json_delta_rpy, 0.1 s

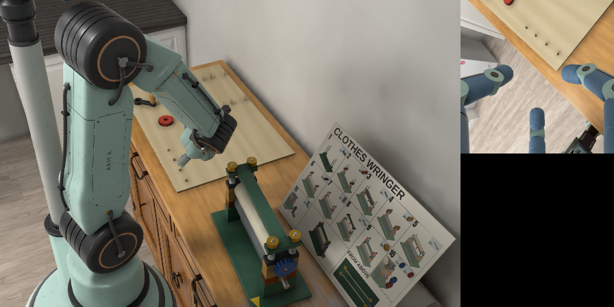R 278 246 237, 7 68 -73, 7 -73 -68, 57, tips 0 -36 147, 32 18 147, -32 18 147. Base. Camera -51 -643 1061, 32 67 -67, 90 -43 1

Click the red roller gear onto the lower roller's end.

{"arm": {"position": {"x": 3.0, "y": 24.9, "z": -9.3}, "rotation": {"roll": -3.0, "pitch": 0.1, "yaw": 0.3}, "grip": 0.41, "index": {"index_x": 1.0, "index_y": 1.1, "index_z": -0.1}}}
